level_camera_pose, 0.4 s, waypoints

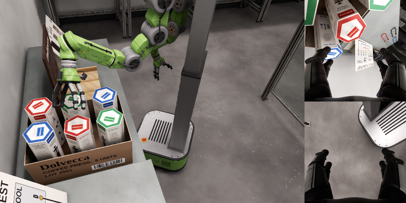R 145 1191 1493, 40 92 -1, -73 31 -61, 126, tips 18 -74 147, 18 74 147, -18 74 147, -18 -74 147. L -309 705 651, 1 73 -69, 81 -41 -42, 121, tips 18 69 147, 18 -68 147, -18 -68 147, -18 68 147. Base. Camera 1821, 3 72 70, 100 -5 0
R536798623540592499427531439126t500500500i500500500m500500500r500500500 L423676413501573431581459458121t500500500i500500500m500500500r500500500 B500500500

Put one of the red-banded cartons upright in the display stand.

L426683410508581442599485493121
